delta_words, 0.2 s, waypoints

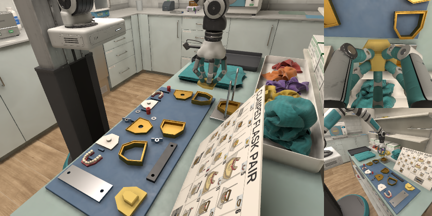R 171 321 696, -1 100 1, 99 0 16, 29, tips 0 -23 146, 22 -6 146, 12 16 146, -14 19 146, -19 -7 145. Base. Camera 496, -2 54 84, 100 4 0

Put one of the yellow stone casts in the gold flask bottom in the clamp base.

R right 76 up 57 away 10 ccw 1 close 14t500512494i482504491m488486490r511486491l515508491 B501500500
